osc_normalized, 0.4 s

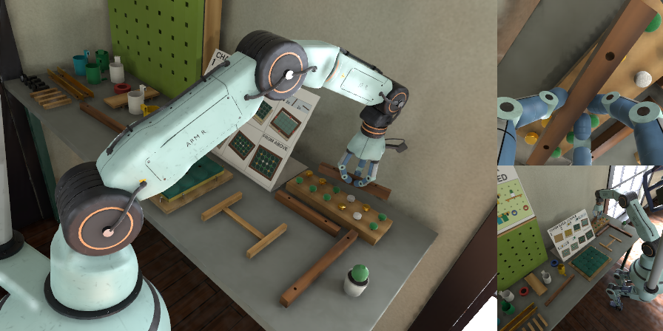R 533 -309 98, 1 0 -100, -100 2 -1, 18, tips 0 -22 147, 11 10 145, -12 9 145. Base. Camera -320 -393 678, 73 35 -59, 50 -86 12

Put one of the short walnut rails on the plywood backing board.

[-0.415, 0.370, -0.003, 0.000, -0.013, 0.458, 0.95, 0.000, 0.000, 0.000, 0.000, 0.000, 0.000, 0.000, 0.000, 0.000, 0.000, 0.000, 0.000]
